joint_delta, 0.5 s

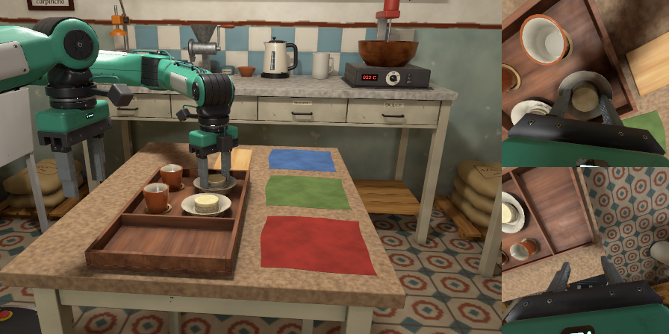R joints 88 17 -79 90 -92 101 -118, 593 -8 140, 0 0 -100, 18 -98 0, 60. L joints 82 49 -84 89 84 -90 19, 648 322 36, 0 0 -100, 34 94 0, 57. Torso joints 529. Base. Camera 1058 -435 373, -37 87 -34, 92 39 1

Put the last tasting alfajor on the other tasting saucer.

R498504499507499499503500 L510502494501508499500501 T503
